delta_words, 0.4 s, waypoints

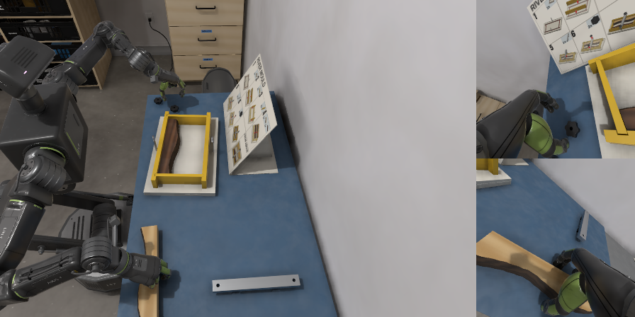R -228 920 310, -11 99 -1, 99 11 7, 70, tips 15 4 125, 24 89 125, 7 89 126, -10 40 66, -21 39 60. L -252 861 1064, -1 100 0, -88 0 -48, 60, tips 15 -10 124, 24 -84 125, 6 -84 125, -10 -40 66, -21 -39 59. Base. Camera 946, 3 77 64, 100 -4 0

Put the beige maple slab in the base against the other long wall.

R right 0 close 9t500504500i500494501m500496500r500500499l500500500 L right 0 close 1t500500500i500499500r500500500l500500499 B500500500
